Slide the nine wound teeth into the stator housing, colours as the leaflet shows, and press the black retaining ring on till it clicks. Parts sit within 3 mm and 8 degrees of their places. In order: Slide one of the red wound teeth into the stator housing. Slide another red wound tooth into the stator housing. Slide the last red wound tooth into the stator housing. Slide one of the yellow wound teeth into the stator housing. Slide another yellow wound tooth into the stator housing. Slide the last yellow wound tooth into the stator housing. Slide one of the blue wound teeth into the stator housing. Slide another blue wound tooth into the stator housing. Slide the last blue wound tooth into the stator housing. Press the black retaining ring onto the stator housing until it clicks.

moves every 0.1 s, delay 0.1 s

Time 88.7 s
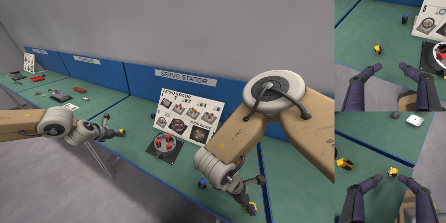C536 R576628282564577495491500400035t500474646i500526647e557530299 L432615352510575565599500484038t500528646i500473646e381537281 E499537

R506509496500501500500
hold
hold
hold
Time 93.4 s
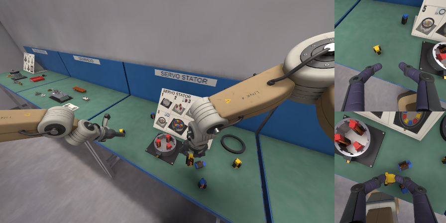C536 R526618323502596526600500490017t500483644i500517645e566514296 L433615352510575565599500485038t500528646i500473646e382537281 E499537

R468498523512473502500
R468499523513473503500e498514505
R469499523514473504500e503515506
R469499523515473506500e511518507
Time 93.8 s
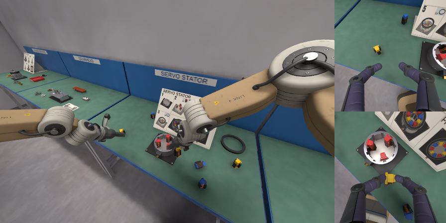C536 R512618333488591540596500529017t500483644i500517645e561517297 L433615352510575565599500485038t500528646i500473646e382537281 E499537

R469498524515474508500e516523508
R466499527513476509500e514527508
R466500527511480508500e507530507
R472503521507487506500e499527505
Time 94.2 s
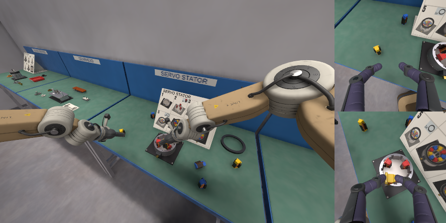C536 R497618345464580547580500560017t500483644i500517645e565526299 L433615352510575565599500484038t500528646i500473646e382537281 E499537

R482505513503494504500e495521503
R491503505
R499500500501500501500
hold
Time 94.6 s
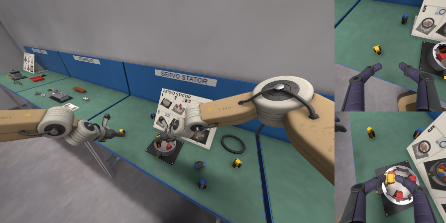C536 R490620350457577547574501567017t500483644i500517645e564533300 L433615352510575565599500485038t500528646i500473646e382537281 E499537

hold
R501498499
hold
R501501498
R500505498500501500500
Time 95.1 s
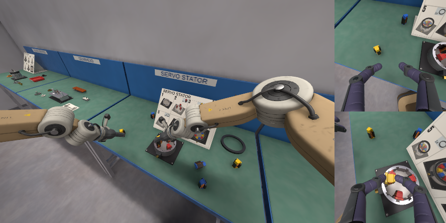C536 R490620350457577548575500567017t500483644i500517645e564534301 L433615352510575565599500484038t500528646i500473646e382537281 E499537

R500509498
R501510498500501500500
R502508498
hold
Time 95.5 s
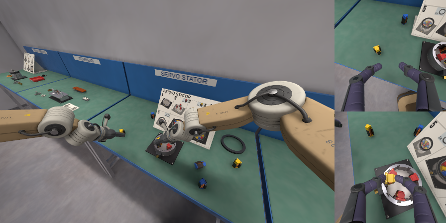C536 R490624350458577548575501566017t500483644i500517645e563536301 L433615352510575565599500485038t500528646i500473646e382537281 E499537

hold
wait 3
R501499499
R500500498500500499500
R500502498
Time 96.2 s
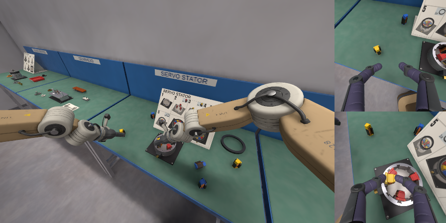C536 R490625350458577548575500566017t500483644i500517645e563537301 L433615352510575565599500485038t500528646i500473646e382537281 E499537

R501503498
R502504499
R502504499
R501504499
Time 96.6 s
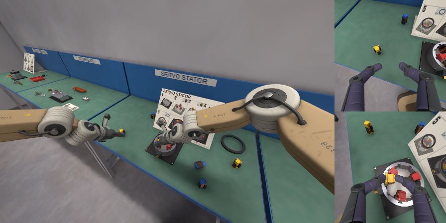C536 R490627349458577548575500566017t500483644i500517645e562539301 L433615352510575565599500485038t500528646i500473646e382537281 E499537

R501503499
R501503499
R501504499
R501504498
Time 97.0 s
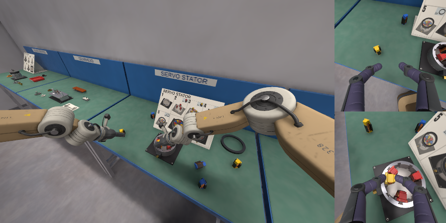C536 R490629350458577548575500566017t500483644i500517645e561540301 L433615352510575565599500484038t500528646i500473646e382537281 E499537

R501504498
R501503499
R501504499
R501504498
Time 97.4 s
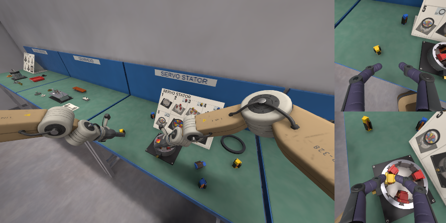C536 R490632349458577548575500566017t500483644i500517645e561542301 L433615352510575565599500485038t500528646i500473646e382537281 E499537

R501504498
R501504499
R501504499
R501504499
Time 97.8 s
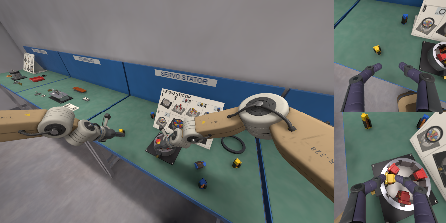C536 R490634349458577548575500566017t500483644i500517645e560544301 L433615352510575565599500485038t500528646i500473646e382537281 E499537

R501503498
R501501498
hold
hold
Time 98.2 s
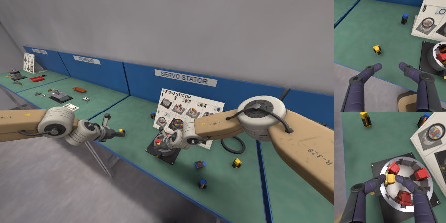C536 R490636350458577548575500566017t500483644i500517645e560546301 L433615352510575565599500485038t500528646i500473646e382537281 E499537

R501500499t500516493i500476489
Rt500499500i500499500
Rt500498500i500502500
Rt500496500i500503500
Rt500493500i500507500
Rt500492501i500508501
Rt500495501i500506501
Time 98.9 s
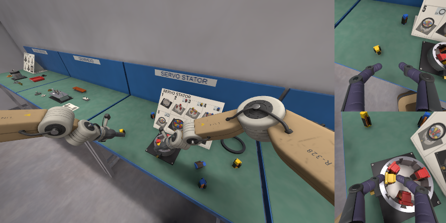C536 R490636350458577548575500566027t500478645i500521646e560546301 L433615352510575565599500485038t500528646i500473646e382537281 E499537

Rt500498501
hold
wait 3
R501489499i500499500
R503479498
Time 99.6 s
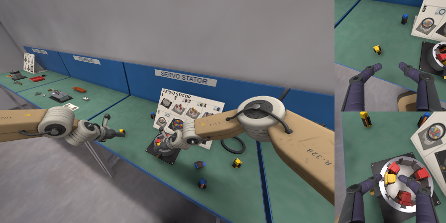C536 R490636350458577548575500566037t500473646i500527647e560546301 L433615352510575565599500485038t500528646i500473646e382537281 E499537

R511476496
R522480493500501500500
R539484489499502499500
R553490485497504498500e546490499
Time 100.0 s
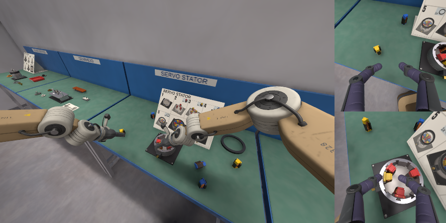C536 R492629349458577548575500566037t500473646i500526647e565539301 L433615352510575565599500485038t500528646i500473646e382537281 E499537

R561494483496505497500e552492495
R562497482496505497500
R562498482496505497500e551498488
R562499482496505497500e553501483
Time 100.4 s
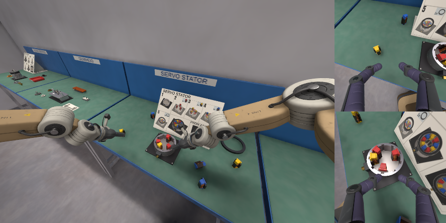C536 R517626342464580548580500560037t500473646i500526647e585534299 L433615352510575565599500484038t500528646i500473646e382537281 E499537

R562500482496505497500e551501479
R563500482496505497500e551502474
R563499483495505497500e549504470
R563499483495506497500
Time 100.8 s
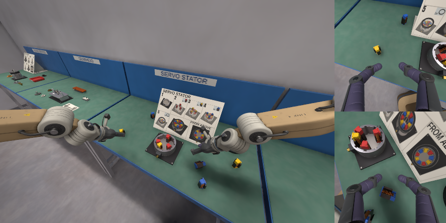C536 R542625335470584546584500555037t500473646i500526647e607534290 L433615352510575565599500484038t500528646i500473646e381537281 E499537

R562500482496506497500e544507461
R563500482496506497500
R564500482495505498500
R560500484495505498500
